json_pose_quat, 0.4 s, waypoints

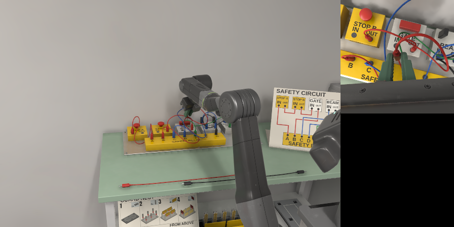R 745 80 992, 50 12 -86, 31 -95 5, 13. Base. Camera -498 411 1575, 89 -17 -41, -18 -98 2
{"arm": {"position": [0.745, 0.080, 0.992], "rotation": [0.017, -0.951, -0.159, -0.265], "gripper": 0.013}, "base": [0.000, 0.000, 0.000]}

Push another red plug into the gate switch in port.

{"arm": {"position": [0.775, 0.090, 0.937], "rotation": [0.044, -0.922, -0.116, -0.367], "gripper": 0.000}}
